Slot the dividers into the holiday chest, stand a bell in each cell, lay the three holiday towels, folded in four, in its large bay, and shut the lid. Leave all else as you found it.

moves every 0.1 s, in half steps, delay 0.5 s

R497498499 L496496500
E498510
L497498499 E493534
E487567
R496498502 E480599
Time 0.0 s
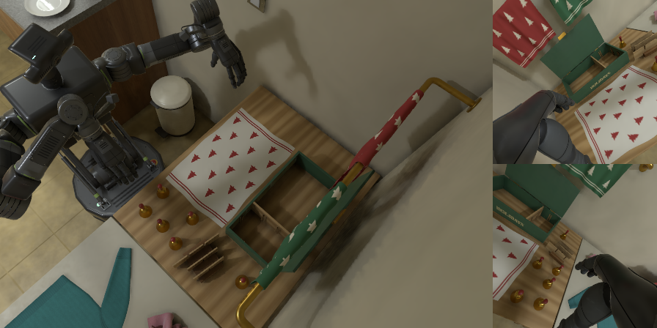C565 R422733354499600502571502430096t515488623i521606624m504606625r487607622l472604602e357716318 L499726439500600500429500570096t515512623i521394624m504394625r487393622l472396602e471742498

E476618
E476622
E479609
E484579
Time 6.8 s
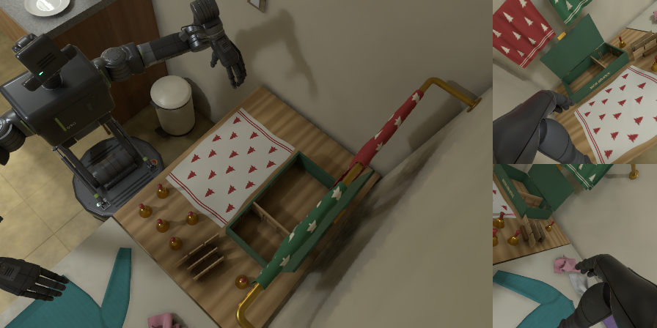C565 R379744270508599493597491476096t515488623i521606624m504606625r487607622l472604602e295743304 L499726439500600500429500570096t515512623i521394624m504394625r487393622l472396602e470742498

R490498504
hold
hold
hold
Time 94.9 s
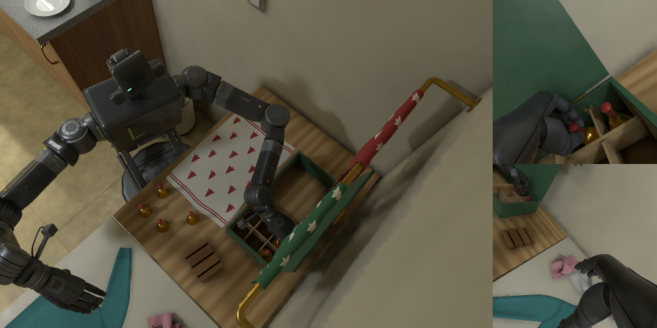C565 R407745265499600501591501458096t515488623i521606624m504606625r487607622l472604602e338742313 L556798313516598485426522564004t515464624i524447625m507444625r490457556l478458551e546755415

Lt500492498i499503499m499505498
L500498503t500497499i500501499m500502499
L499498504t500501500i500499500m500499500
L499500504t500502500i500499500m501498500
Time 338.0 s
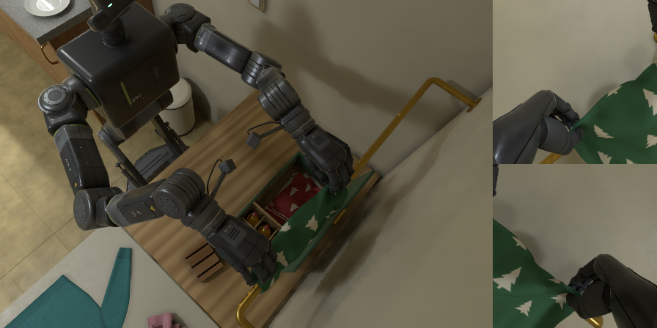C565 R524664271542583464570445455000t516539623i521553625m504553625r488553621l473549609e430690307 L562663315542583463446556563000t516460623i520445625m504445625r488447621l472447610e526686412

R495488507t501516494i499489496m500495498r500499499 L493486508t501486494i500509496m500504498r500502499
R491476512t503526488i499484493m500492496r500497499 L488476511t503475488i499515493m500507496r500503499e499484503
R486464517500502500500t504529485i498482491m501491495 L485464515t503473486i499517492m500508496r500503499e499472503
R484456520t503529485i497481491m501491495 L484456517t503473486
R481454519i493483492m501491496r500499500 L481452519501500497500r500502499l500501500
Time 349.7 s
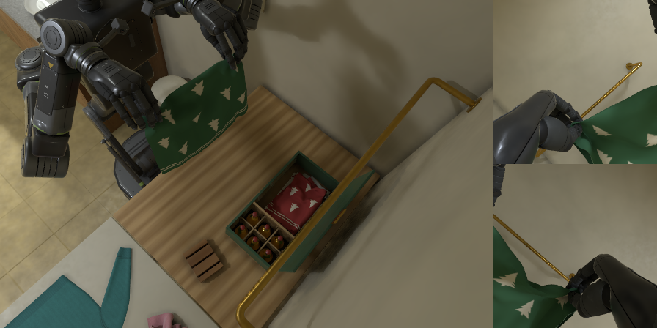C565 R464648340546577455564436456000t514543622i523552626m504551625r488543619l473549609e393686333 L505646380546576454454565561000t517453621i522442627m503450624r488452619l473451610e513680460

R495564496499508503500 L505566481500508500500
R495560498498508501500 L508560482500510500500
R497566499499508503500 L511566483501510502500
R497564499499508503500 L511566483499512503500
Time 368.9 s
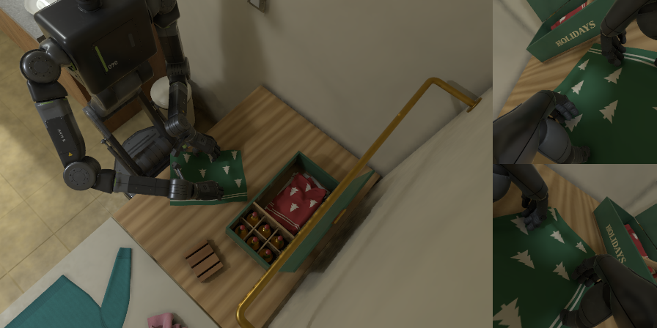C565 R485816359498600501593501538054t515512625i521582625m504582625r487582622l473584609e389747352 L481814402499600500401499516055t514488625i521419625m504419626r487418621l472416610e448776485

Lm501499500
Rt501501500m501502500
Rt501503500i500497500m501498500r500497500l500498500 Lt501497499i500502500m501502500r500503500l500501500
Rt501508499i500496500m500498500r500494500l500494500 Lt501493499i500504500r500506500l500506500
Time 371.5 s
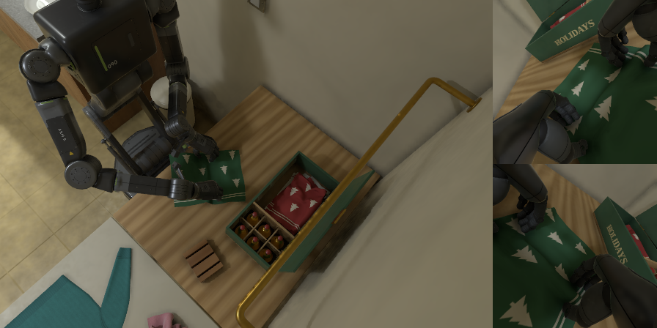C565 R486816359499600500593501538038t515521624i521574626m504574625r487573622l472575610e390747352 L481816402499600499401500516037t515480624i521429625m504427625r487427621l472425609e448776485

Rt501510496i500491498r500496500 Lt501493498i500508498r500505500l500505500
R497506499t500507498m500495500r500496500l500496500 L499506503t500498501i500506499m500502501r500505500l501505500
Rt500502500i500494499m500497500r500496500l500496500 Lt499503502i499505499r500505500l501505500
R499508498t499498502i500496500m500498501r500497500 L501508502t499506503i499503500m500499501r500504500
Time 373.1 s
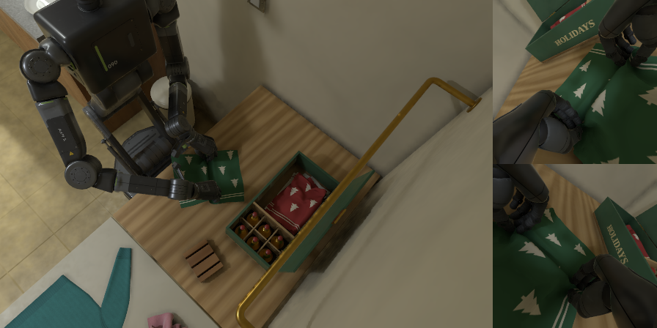C565 R486817359499600501593500538000t517545620i520560624m504560624r487559622l472561610e390748353 L482816402500600499401500516000t516455621i521442624m504441623r487442622l472440610e448776485

R496508497r500499500l500499500 Lt504479489i499516494m501506498l500502500
Rt502523488i499482493 Lr500501500
Li499517493m500507497r500501500
Rm500492497r500499500 L499508503t504479488
Rl501499500 Lr500501500
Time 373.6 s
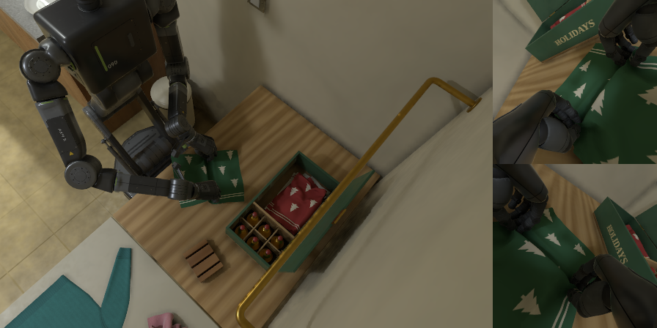C565 R486817359499600501593500538000t517545621i521560625m504559624r487557622l472559610e390748353 L481816402500600499401500516000t515452620i521441624m504442624r487444622l472441609e448776485

hold
Rt502523488i500481493
hold
R496506497 L502504503
R496504497t502524487r500499500 L502500503
R496498497m501491496 L502494503
R496490497497500502500 L502488503502498499500
R497484499l500499500 L501482502
R500480500 L500480500
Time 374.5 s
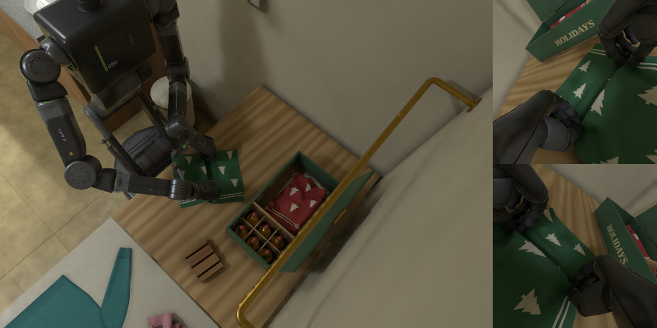C565 R485817359499600501593500538000t517546621i520561625m504559625r487555622l473557610e390748352 L481816402499600499401500517000t514452620i520441624m504442624r487445622l472443609e448776485

R500480500500500500500 L500480500501500497500
R500478500501500497500 L499482503
R500480500 L499482503501500497500
R499480503501500497500 L499480503501500497500
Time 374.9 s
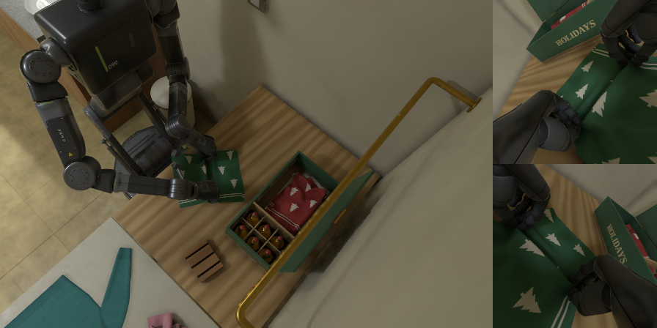C565 R485815359498600500593502538000t517546621i520561625m504559625r487555622l473557610e389747352 L482814402500600500401500516000t514452620i520441624m504442624r487445622l472443609e448776485

R499480503 L498480501
R499480503499500498500 L500482500499500498500
R501484502499500498500 L501486502
R500488500501500497500 L501488502501500497500
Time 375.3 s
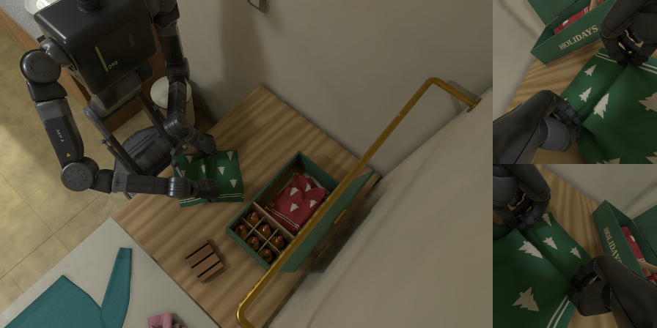C565 R485811359499600500593501538000t517546621i520561625m504559625r487554622l473556610e388746350 L482810402501600501401501516000t514452620i520441624m504442624r487445622l472443609e448776484

hold
hold
hold
L499498503
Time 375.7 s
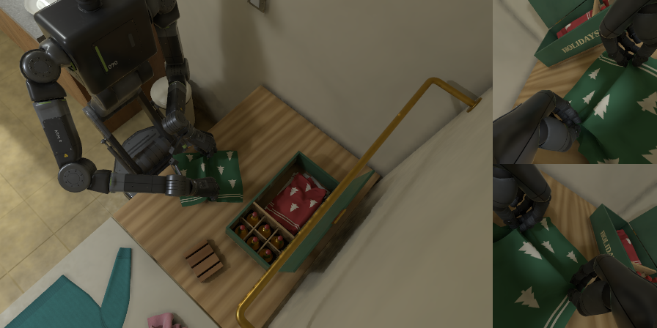C565 R485808359501600500593499538000t517546621i520561625m504559625r487554622l473556610e387745349 L482807402502600501401502516000t514452620i520441624m504442624r487445622l472443609e448775483

hold
hold
hold
hold
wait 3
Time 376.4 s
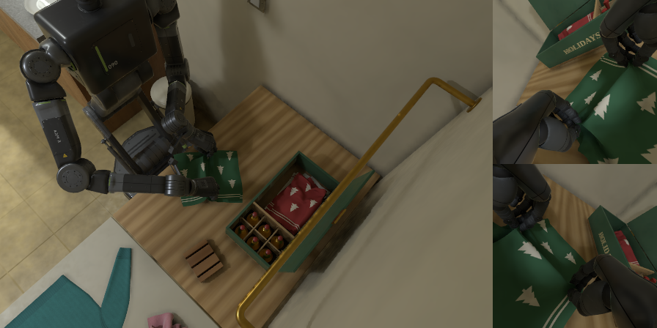C565 R485807359502600500593498538000t517546621i520561625m504559625r487554622l473556610e386745349 L482806402503600501401503516000t514452620i520441624m504442624r487445622l472443609e448775483

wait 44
R500490504 L498490501
R500482504499500498500 L498482501499500498500
R502472503500500496500 L497474502498500497500
R500468504502500495500 L497472502499502494500
R499464503502500495500 L496470500
R499466503502500495500 L498468501502500495500
R501466502502498495500 L499466503502500495500e510498492
R499468503502498495500 L499466503501500493500
R499470503500500496500 L499468503
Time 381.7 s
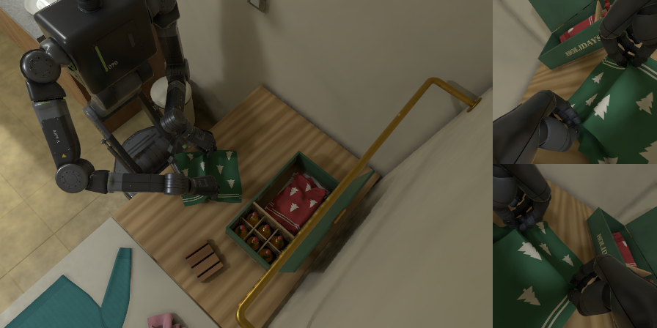C565 R485803360504600500592496538000t517546621i520561625m504559625r487554622l473556610e385744348 L482802402505600501401505516000t514452620i520441624m504442624r487445622l472443609e448775483

R499474503500500496500 L498470501500500496500
R501478502 L500476500
R500484500501500497500 L500484500501502497500
L501492502
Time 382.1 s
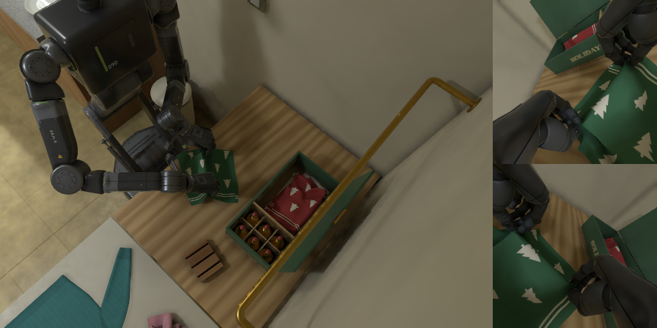C565 R485797360508600501592492538000t517546621i520561625m504559625r487554622l473556610e383743346 L481796402509600501402509517000t514452620i520441624m504442624r487445622l472443609e449775481

R499496503
hold
hold
hold
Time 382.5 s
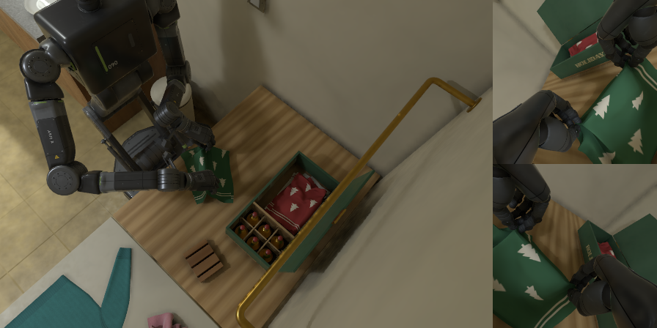C565 R485792360510599501592490539000t517546621i520561625m504559625r487554622l473556610e382742345 L481791402512599501402512517000t514452620i520441624m504442624r487445622l472443609e450775480

hold
hold
L499498503
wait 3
R498486501498502497500 L504486503501502497500
R497472499499504494500 L508472502501506493500
R496458497500508488500 L511460499499510489500
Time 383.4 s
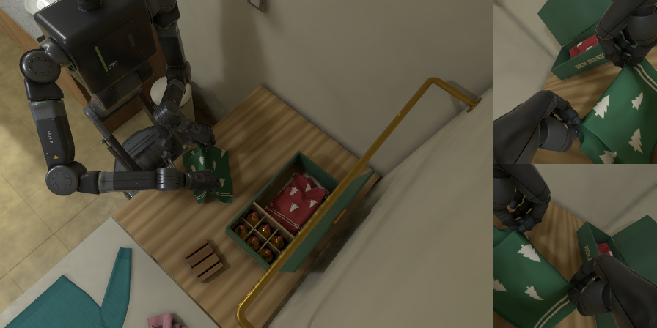C565 R485791360511599502592489538000t517546621i520561625m504559625r487554622l473556610e381742345 L481790402513599501402512517000t514452620i520441624m504442624r487445622l472443609e450775480

R496452497500510488500 L512456498500512488500
R495452498500512488500 L516452496500514488500
R496452500500512488500 L517454497500514488500e534492495
R496454505499514489500 L520454498501516490500
R498456508500516491500 L523458501501518493500
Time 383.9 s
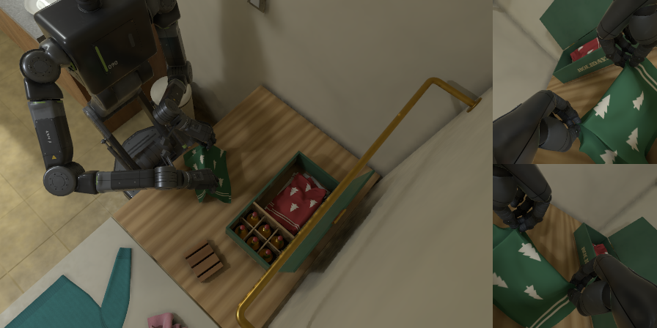C565 R485786359516599501592485536000t517546621i520561625m504559625r487554622l473556610e379741344 L483786402517599501404516521000t514452620i520441624m504442624r487445622l472443609e452774479

R499460510500518496500 L527462503499518494500
R501464511501518497500 L528466505498520497500
R505468513499520498500 L528468505499522498500
R504472516499522498500 L530470504500522500500
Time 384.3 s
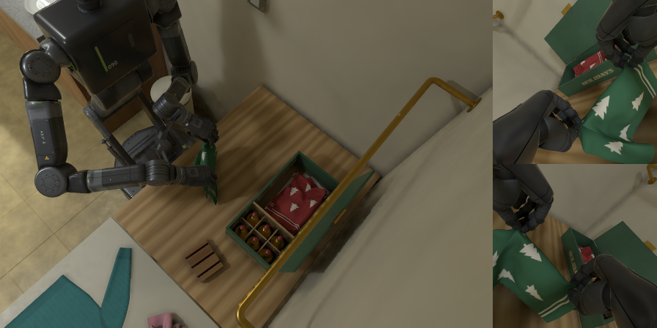C565 R484777359524597499594478527000t517546621i520561625m504559625r487554622l473556610e374740343 L486776400525597499408524531000t514452620i520441624m504442624r487445622l472443609e458773478

R504472516499522498500e516508507 L531470503499520498500
R503472514500522500500 L530468504499520498500
R505470513500522500500 L531468503499522498500
R504470516500522500500 L531468503500522500500
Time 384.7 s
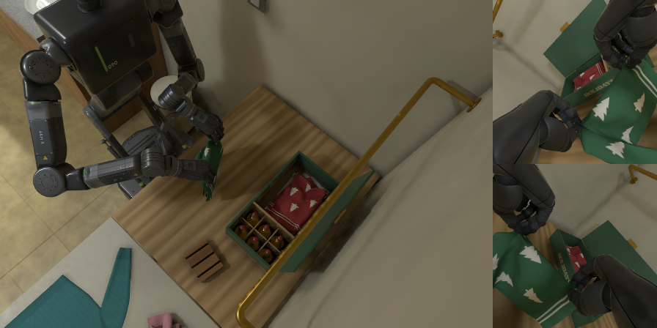C565 R484769360526596495596475514000t517546621i520561625m504559625r487554622l473556610e374742344 L492769400527596495414527544000t514452620i520441624m504442624r487445622l472443609e465772481

R503470514497522499500 L531470503500522500500
R503470514497522499500 L532472505497522499500
R503470514499520498500i500480492 L532472505497522499500
R502470515500522500500 L530470504500522500500
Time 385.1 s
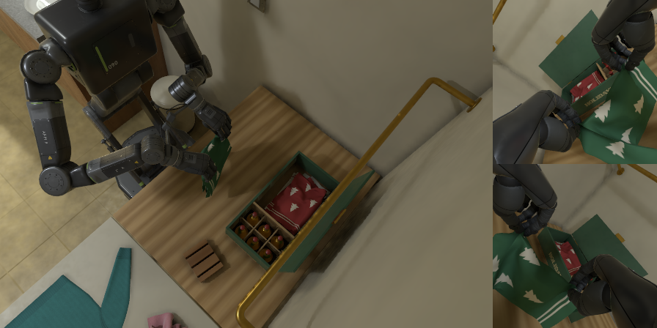C565 R485764363526596491597474499000t517546621i520561625m504560625r487554622l473556610e377744346 L499763400527596491422527557000t514452620i520441624m504442624r487445622l472443609e472769483

R502470515500522500500 L529468502500522500500e541476516
R502470515500522500500t502524487 L530468504499522498500
R502474512500520500500 L528472505499520498500
R500476512498518501500r500499500 L525476504500518500500
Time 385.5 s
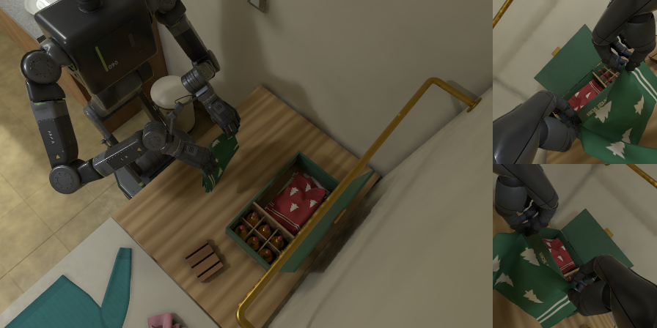C565 R486758366525596487595473484000t517546621i521560625m505560625r487554622l473556610e383746349 L505757400525596486432528568000t514452620i520441624m504442624r487445622l472443609e479766487

R500482509497512499500 L518480504500514500500
R498486505499508498500m500491496 L512486500500508500500
R498492501 L504494500500504500500
R498494501500502500500
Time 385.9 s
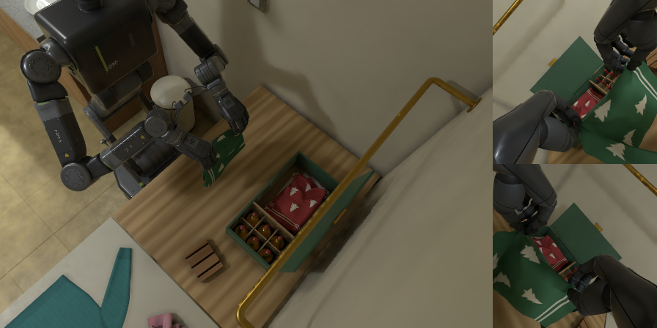C565 R486752368522596484591473469000t518546621i524560625m505559625r487554622l473556610e391747352 L511751400524596482444528578000t514452620i520441624m504442624r487445622l472443609e487761490

hold
hold
hold
hold
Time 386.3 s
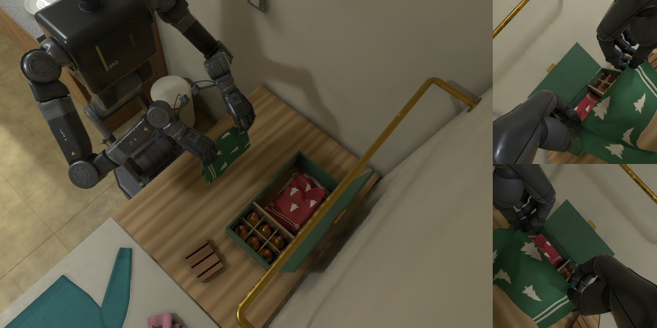C565 R486750370522596481589473463000t518547621i524560625m504559625r487554622l473556610e394746353 L515749400522596481450528582000t513452620i520442624m504442624r487445622l472443609e491759491

hold
R496498500 L496496500
hold
hold
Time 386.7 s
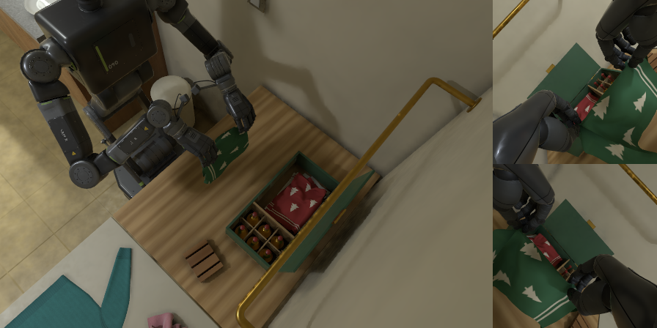C565 R486750370521596481589473463000t518547621i524560625m504558625r487554622l473556610e395746353 L515749400522596481450528582000t513452620i520442624m504442624r487445622l472443609e491759491

hold
hold
hold
hold
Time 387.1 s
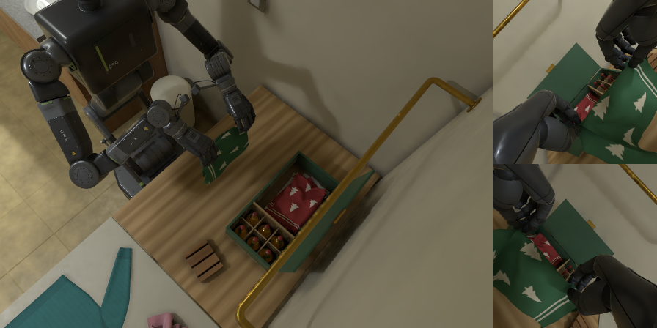C565 R486750370521596481589473463000t518547621i524560625m504558625r487554622l473556610e394746353 L514748400522596481450528582000t513452620i520442624m504442624r487445622l472443609e490759491

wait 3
Le493506495
L497498499e473520481
Le454530466
Le443534459
Le440530453
Le440526453
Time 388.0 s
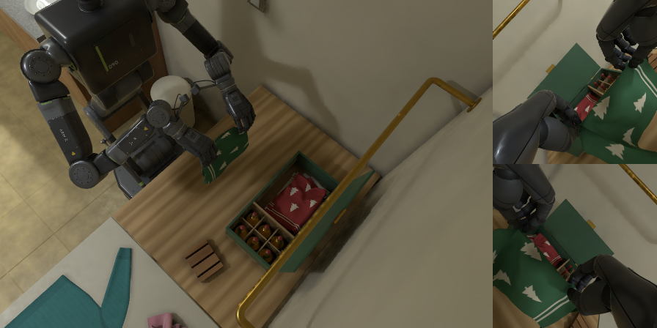C565 R486750370521596481589473463000t518547621i524560625m504558625r487554622l473556610e394746353 L514748400522596481450528582000t513452620i520442624m504442624r487445622l472443609e490760491

Le447518458
hold
hold
hold
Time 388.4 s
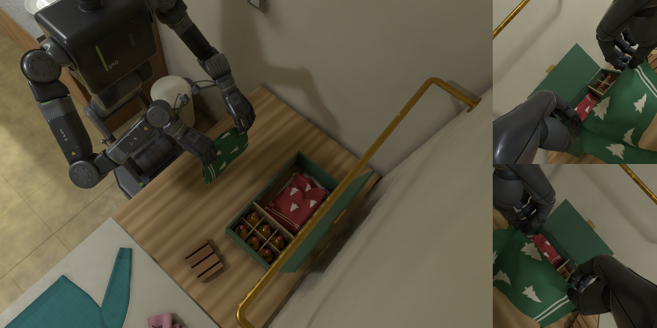C565 R486750370521596481589473463000t518547621i524560625m504558625r487554622l473556610e394746353 L514748400522596481450528582000t513452620i520442624m504442624r487445622l472443609e479766482

hold
hold
hold
B504503500
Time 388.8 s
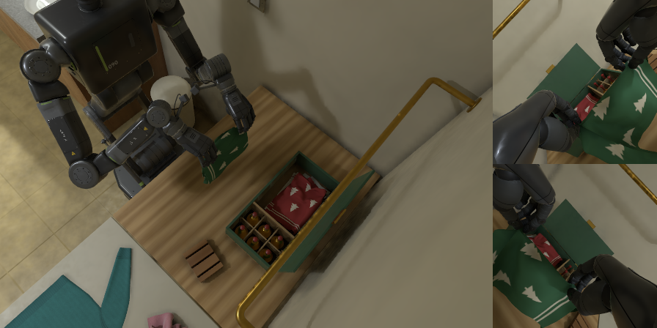C565 R486750369521596481589473463000t518547621i524560625m504558625r487554622l473556610e394746353 L514748400522596481450528582000t513452620i520442624m504442624r487445622l472443609e472768477

B514509500
B526518501
L512504500 B537525502
B544530502
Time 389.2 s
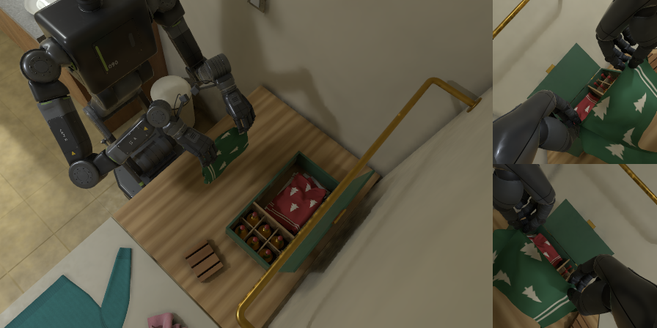C565 R486750370521596481589473463000t518547621i524560625m504558625r487554622l473556610e394746353 L514748400522596481450528582000t513452620i520442624m504442624r487445622l472443609e472768477

B548533502
B548533502
R492496502 B545531501
B537525501
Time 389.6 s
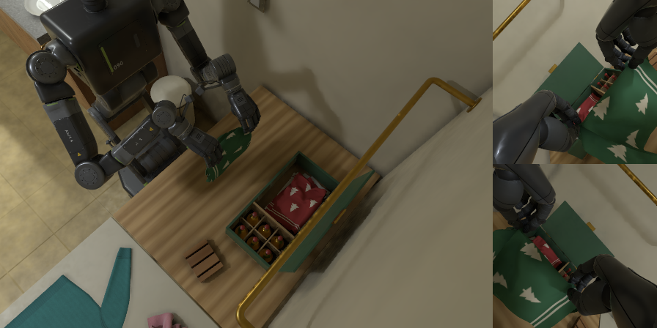C565 R497749368522596481589472463000t518547621i524560625m504558625r487554622l473556610e407746352 L525748399523596481450528582000t513452620i520442624m504442624r487445622l472443609e484768476

B528519501
B516511501
hold
hold
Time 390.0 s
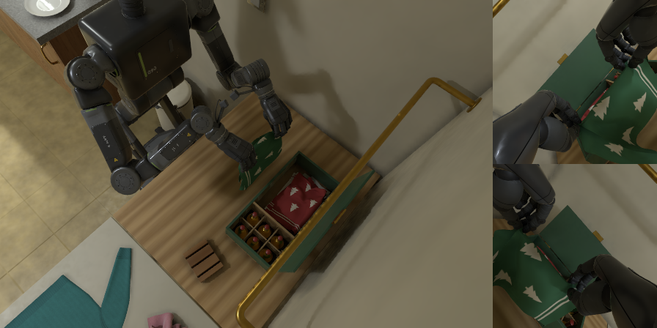C565 R524750366521596481589473463000t518547621i524560625m504558625r487554622l473556610e431746349 L552749397522596481449528582000t513452620i520442624m504442624r487445622l472443609e509768474

hold
hold
hold
hold
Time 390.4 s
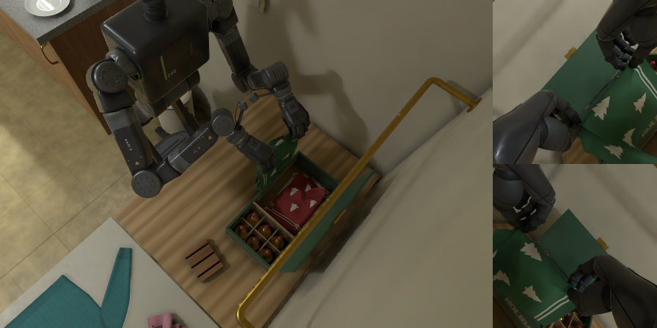C565 R534750365521596481589473464000t518547621i524560625m504558625r487554622l473556610e441746348 L562749396522596481449528581000t513452620i520442624m504442624r487445622l472443609e518768473

hold
hold
hold
hold
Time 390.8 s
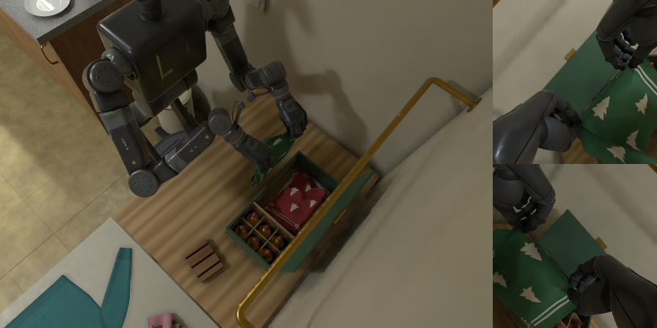C565 R532750365522596481589473464000t518547621i524560625m504558625r487554622l473556610e441746348 L560748396522596481449528581000t513452620i520442624m504442624r487445622l472443609e518768473

hold
hold
hold
hold
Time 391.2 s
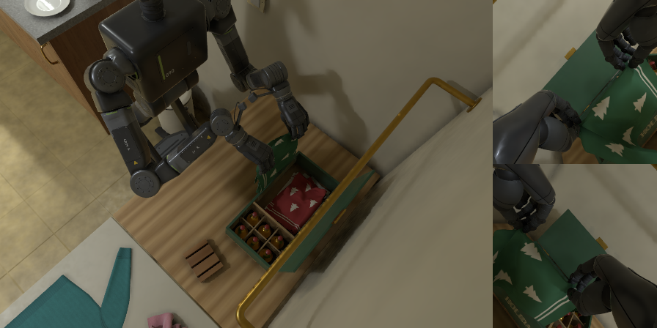C565 R533750365522596481589473464000t518547621i524560625m504558625r487554622l473556610e441746348 L561748396522596481449528581000t513452620i520442624m504442624r487445622l472443609e518768473

hold
hold
hold
hold
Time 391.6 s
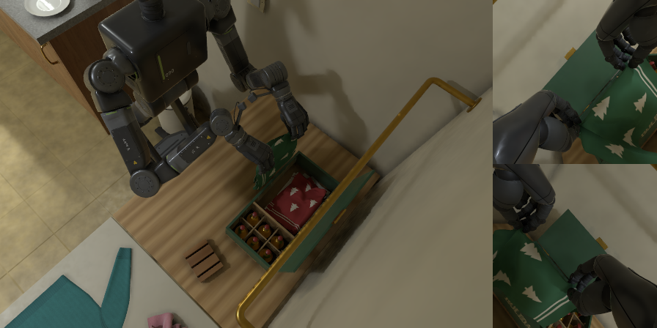C565 R533750365522596481589473464000t518547621i524560625m504558625r487554622l473556610e441746348 L561749396522596481449528581000t513452620i520442624m504442624r487445622l472443609e518768473

hold
hold
hold
hold
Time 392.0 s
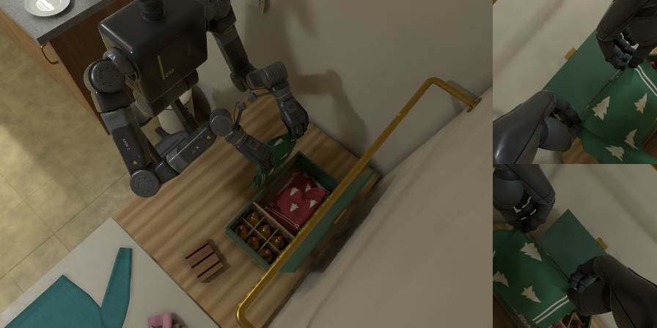C565 R533750365522596481589473464000t518547621i524560625m504558625r487554622l473556610e441746348 L561748396522596481449528581000t513452620i520442624m504442624r487445622l472443609e518768473

hold
hold
hold
hold
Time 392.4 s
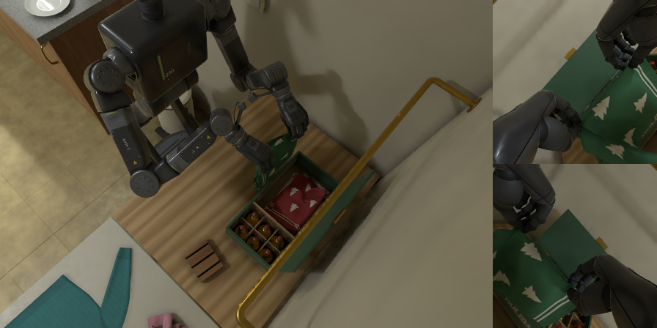C565 R533750365522596481589473464000t518547621i524560625m504558625r487554622l473556610e441746348 L561748396522596481449528581000t513452620i520442624m504442624r487445622l472443609e518768473

hold
hold
hold
hold
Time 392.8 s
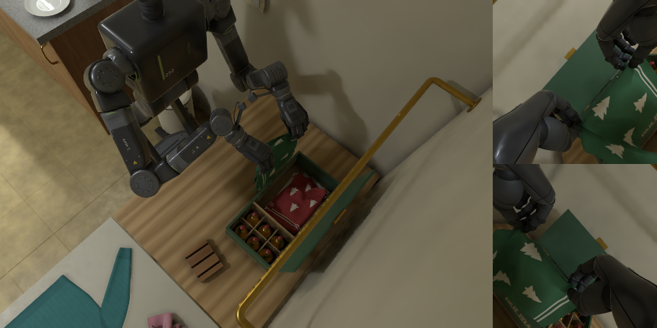C565 R533750365522596481589473464000t518547621i524560625m504558625r487554622l473556610e441746348 L561748396522596481449528581000t513452620i520442624m504442624r487445622l472443609e518768473

hold
hold
hold
hold
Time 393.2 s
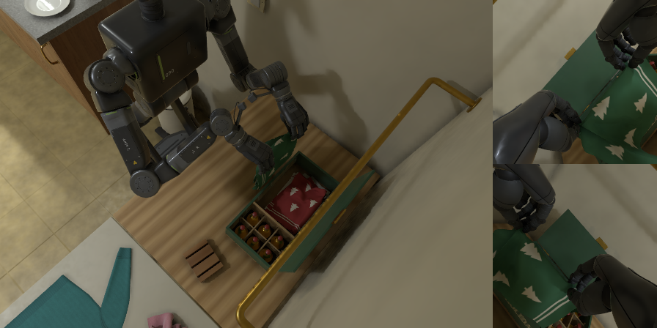C565 R533750365522596481589473464000t518547621i524560625m504558625r487554622l473556610e441746348 L561748396522596481449528581000t513452620i520442624m504442624r487445622l472443609e518768473

hold
hold
hold
hold
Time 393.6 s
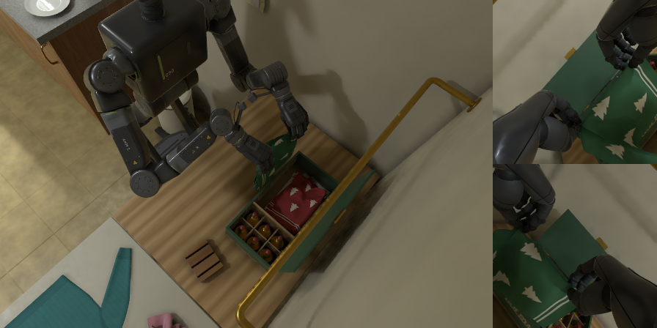C565 R533750365522596481589473464000t518547621i524560625m504558625r487554622l473556610e441746348 L561748396522596481449528581000t513452620i520442624m504442624r487445622l472443609e518768473

hold
hold
hold
hold
hold
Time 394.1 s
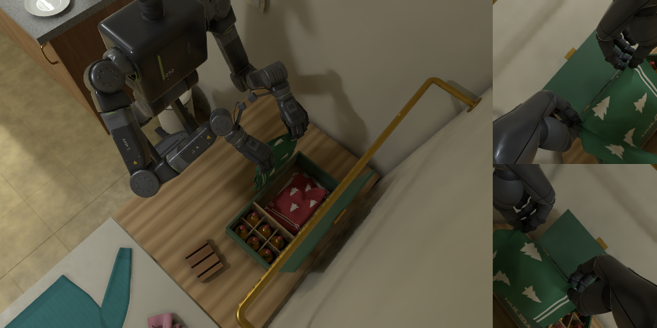C565 R533750365522596481589473464000t518547621i524560625m504558625r487554622l473556610e441746348 L561748396522596481449528581000t513452620i520442624m504442624r487445622l472443609e518768473

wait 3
R506498494 L506498494e510496501
R516498487 L516498487e522490504
R525500479 L527500479e537482505
R530502475 L533500473e545478507
R532502471 L535500472e547476507
R532500471500502500500 L534498475e535480497
R530500472 L531498474499502498500
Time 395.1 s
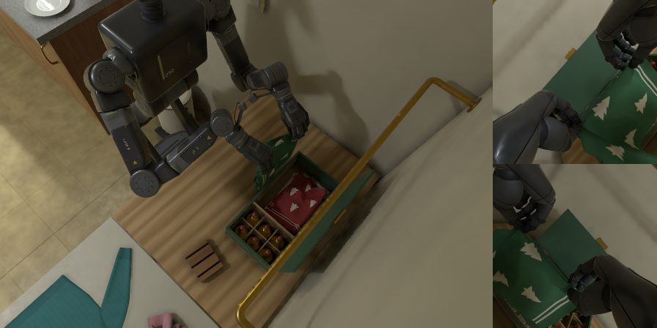C565 R534750363522596481589473464000t518547621i524560625m504558625r487554622l473556610e442746348 L562749394522596481449528581000t513452620i520442624m504442624r487445622l472443609e520767473

R530498472 L530496472
R530498472 L530498472
R530500472 L531500474
R527504474 L530504475e522482495
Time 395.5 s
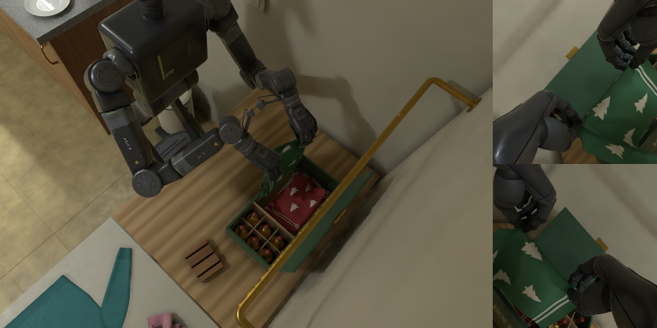C565 R541751357521596482589473463000t518547621i524560625m504558625r487554622l473556610e445744347 L570749388522596482449527582000t513452620i520442624m504442624r487445622l472443609e529762473

R524508478 L527508479e528480505
R520514482 L523514483e519486506
R517520486 L516522487
R510528490500502500500 L508528489
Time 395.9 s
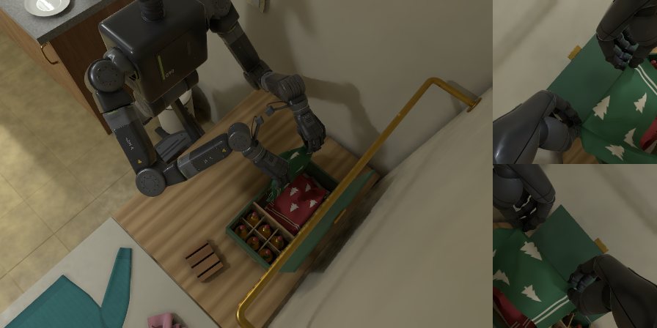C565 R548751351521596482589474463000t518547621i524560625m504558625r487554622l473556610e448742347 L577749382522596481450528582000t513452620i520442624m504442624r487445622l472443609e532759469

R505534493 L503534494
R500536500 L499536498
R494536506 L496536505
R488534511 L489534508
